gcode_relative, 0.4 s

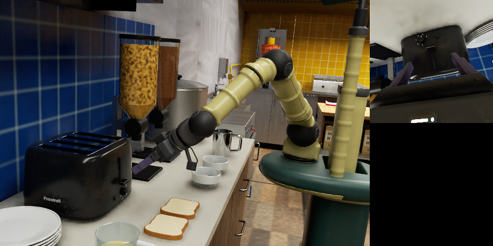R 520 470 150, 77 0 -64, 0 100 0, 97. Camera 125 1449 500, 27 -94 -20, -96 -28 6

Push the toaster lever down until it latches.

G91 G1 X-35.1 Y1.2 Z20.9 A-0.2 B0.1 C0.1 S109.8
